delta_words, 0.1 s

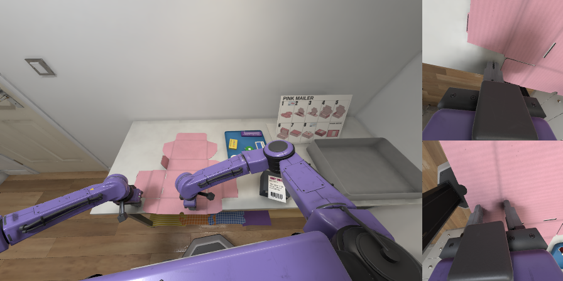R -87 712 203, 0 100 0, 0 0 100, 50. L -348 708 195, 0 100 1, 100 0 10, 2. Base. Head -9 50. Camera 727, 0 77 64, 100 0 0

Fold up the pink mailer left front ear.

R down 11 L right 8 down 8 near 2 tipaway 0 open 4 B500500500
